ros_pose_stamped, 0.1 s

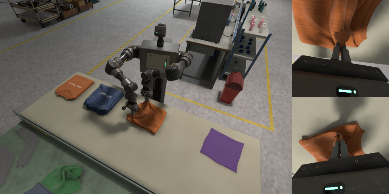R 580 -119 942, 2 7 -100, -38 -92 -7, 5. L 403 -39 940, 10 4 -99, -38 -92 -8, 8. Base. Camera 1375 158 2016, -68 -14 -72, -22 97 2
right_pose: {position: {x: 0.5799, y: -0.1188, z: 0.9417}, orientation: {x: -0.980, y: 0.194, z: -0.003, w: 0.034}}
right_gripper: {position: 0.0048}
left_pose: {position: {x: 0.4027, y: -0.0389, z: 0.9403}, orientation: {x: -0.980, y: 0.194, z: -0.044, w: 0.031}}
left_gripper: {position: 0.0076}
base: {forward: 0.0000, left: 0.0000, turn_left: 0.000}

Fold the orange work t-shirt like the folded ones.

right_pose: {position: {x: 0.5811, y: -0.1119, z: 0.9425}, orientation: {x: -0.981, y: 0.189, z: -0.003, w: 0.034}}
right_gripper: {position: 0.0000}
left_pose: {position: {x: 0.4028, y: -0.0330, z: 0.9411}, orientation: {x: -0.981, y: 0.185, z: -0.048, w: 0.033}}
left_gripper: {position: 0.0067}
base: {forward: 0.0000, left: 0.0000, turn_left: -0.019}
